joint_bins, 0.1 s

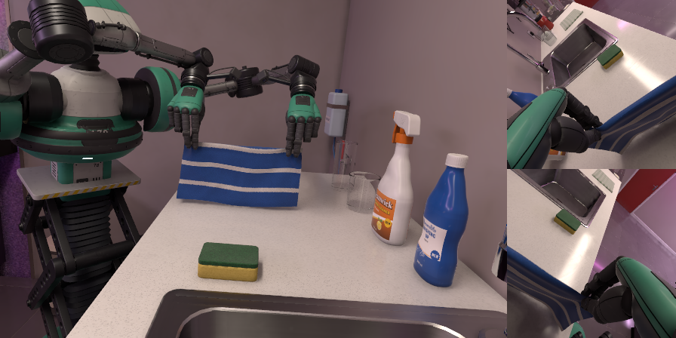R joints 128 -14 -90 89 -81 115 -35, 333 140 154, 0 0 -100, 68 -73 0, 0, tips 17 39 124, 23 51 125, 6 46 125, -10 43 56, -22 42 51. L joints -34 108 53 99 121 -63 -28, 511 305 154, 1 0 -100, -67 74 0, 0, tips 15 -39 125, 24 -48 125, 6 -48 126, -10 -43 56, -22 -42 51. Torso joints 227. Camera 1009 -329 304, -68 69 -24, 70 71 7

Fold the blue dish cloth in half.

135 135 121 133 132 121 124 0 128 128 128 128 128 128 128 128 128 128 128 128 128 128 128 125 136 129 125 130 132 130 0 128 128 128 128 128 128 128 128 128 128 128 128 128 128 128 127
